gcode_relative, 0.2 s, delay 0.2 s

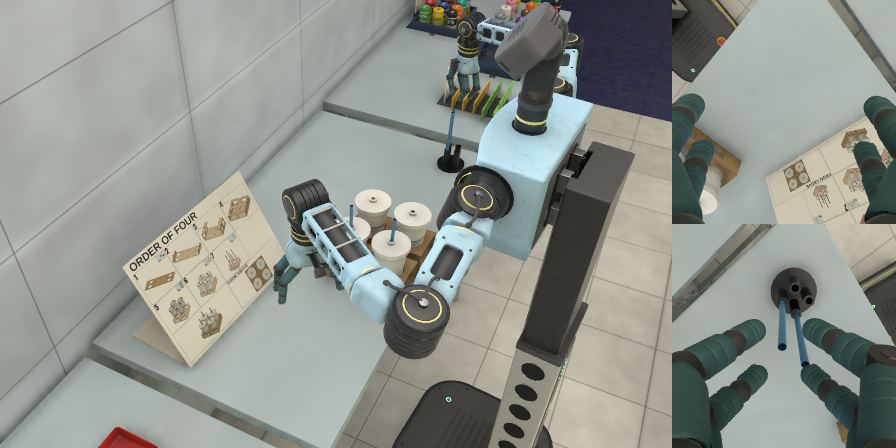R 416 -593 256, 0 1 -100, -84 54 1, 23, tips 18 -20 131, 19 20 131, -19 20 131, -19 -20 131. L 321 400 335, 0 0 -100, 64 77 0, 105, tips 18 60 131, 19 -60 131, -19 -60 131, -19 61 131. Base. Camera -219 1170 1325, 39 -64 -66, -85 -53 0

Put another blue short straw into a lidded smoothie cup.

T2 G91 G1 X0.0 Y0.0 Z0.0 A0.0 B0.0 C0.0 S104.4
